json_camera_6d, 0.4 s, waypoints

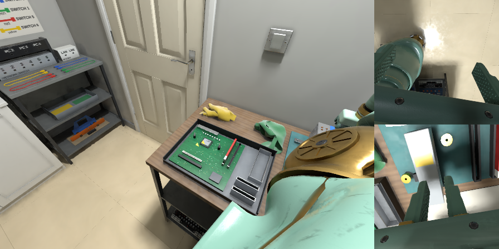R 508 72 523, 0 73 68, 84 38 -40, 23. L -488 475 1, -1 73 68, -69 -50 53, 110. Base. Head -43 43. Camera 567, 0 -73 -68
{"right": {"position": [0.508, 0.072, 0.523], "rotation": [0.546, -0.572, 0.612, 0.838, 0.375, -0.396], "gripper": 0.023}, "left": {"position": [-0.488, 0.475, 0.001], "rotation": [-0.728, 0.466, -0.503, -0.686, -0.500, 0.529], "gripper": 0.110}, "base": [0.000, 0.000, 0.000], "head": [-0.752, 0.749]}

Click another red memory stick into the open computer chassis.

{"right": {"position": [0.595, 0.120, 0.488], "rotation": [0.545, -0.573, 0.612, 0.838, 0.370, -0.401], "gripper": 0.023}, "left": {"position": [-0.488, 0.474, 0.002], "rotation": [-0.728, 0.465, -0.504, -0.686, -0.500, 0.529], "gripper": 0.110}, "base": [0.000, 0.000, 0.000], "head": [-0.751, 0.749]}
